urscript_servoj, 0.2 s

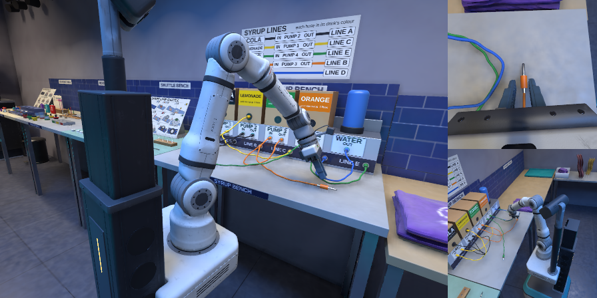R joints 18 9 118 -39 43 86, 484 -235 54, 12 -49 -87, -97 -23 0, 23. Torso joints 331. Base. Camera -331 -458 348, 72 64 -27, 67 -74 4
servoj([0.3065, 0.1561, 2.0614, -0.6751, 0.7569, 1.4961])
rq_move(202)
set_torso([0.331])
set_base([0.000, 0.000, 0.0000])

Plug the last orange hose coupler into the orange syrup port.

servoj([0.3165, 0.1581, 2.0558, -0.6745, 0.7493, 1.4798])
set_base([0.000, 0.000, 0.0003])
